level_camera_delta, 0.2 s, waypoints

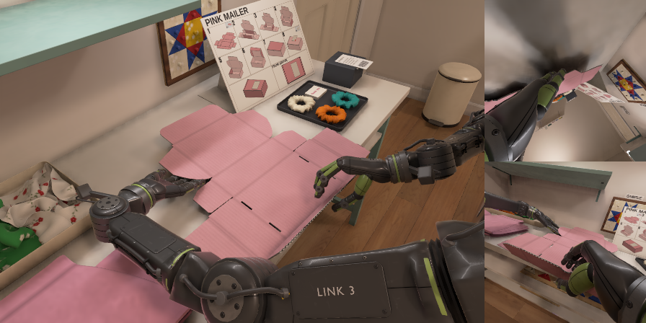R 188 546 531, -57 79 -22, -76 -41 51, 30, tips 15 24 124, 20 69 125, 4 68 125, -12 66 121, -29 68 109. L -142 477 614, 38 -46 80, -22 -89 -40, 30, tips 56 -104 74, 27 -144 97, 4 -153 102, -18 -145 97, -40 -121 88. Base. Camera 596, 0 64 77, 100 0 0

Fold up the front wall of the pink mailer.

R500500500500500500501t500500500i499501500m500502500r499504500l501504500 L500500500500500500499t500500500i500500500m500500500r500500501l499498497 B500500500
